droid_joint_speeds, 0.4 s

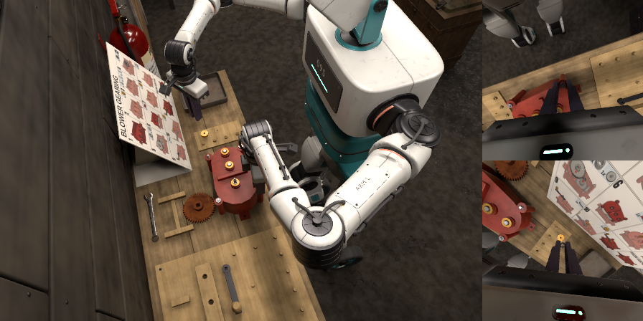R joints 87 44 -87 101 -92 91 -156, 465 -200 949, 0 0 -100, 55 -84 0, 12. L joints 98 32 -107 123 89 -76 -99, 340 99 916, 0 0 -100, 16 99 0, 21. Torso joints 388. Base. Camera 459 559 1824, -8 -52 -85, -96 27 -7

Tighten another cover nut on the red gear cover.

[0.00, 0.00, 0.00, 0.00, 0.00, 0.00, 0.00, 1.00, -0.02, 0.01, 0.02, 0.00, -0.01, -0.01, 2.18, 0.84, 0.001, 0.000, 0.000, 0.000]
